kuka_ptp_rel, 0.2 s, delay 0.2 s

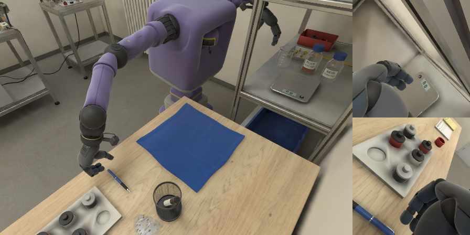R joints -45 96 33 42 89 -66 51, 314 -838 954, -1 25 -97, -2 -97 -25, 28, tips 17 -4 105, 26 39 100, 7 39 100. L joints 120 6 -83 95 77 -96 87, 469 -47 1175, 0 0 -100, -100 0 0, 83, tips 17 11 104, 26 -92 107, 7 -92 107. Torso joints 328. Camera 771 -931 1553, -49 52 -70, 74 67 -3

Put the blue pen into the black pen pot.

R: PTP_REL {A1 -11.94, A2 4.52, A3 -0.12, A4 -6.31, A5 12.72, A6 5.10, A7 -3.98}
R: GRIP(27.3)
L: PTP_REL {A1 -0.03, A2 -0.02, A3 -0.03, A4 -0.10, A5 -0.02, A6 0.04, A7 -0.08}
